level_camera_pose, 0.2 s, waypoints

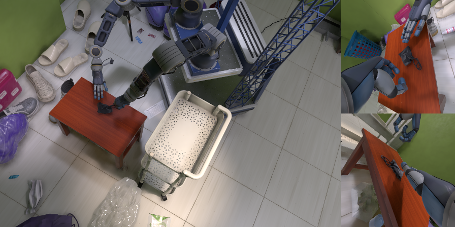R -169 1472 796, 7 97 -25, 8 -25 -96, 24, tips 47 87 62, 22 120 82, 4 127 88, -14 121 82. L -36 1396 664, 15 99 0, 97 -14 21, 7, tips 15 -25 90, 15 -54 91, 5 -37 62, -8 -34 55. Camera 1842, 14 90 41, 99 -16 0
R458868449507597475508475404024t500500500i500500500m500500500r500500500 L491849416515599500597486521007t500500500i500500500m500500500r500500500

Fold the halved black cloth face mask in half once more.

Rm500503496 L486859418510599497598491517007
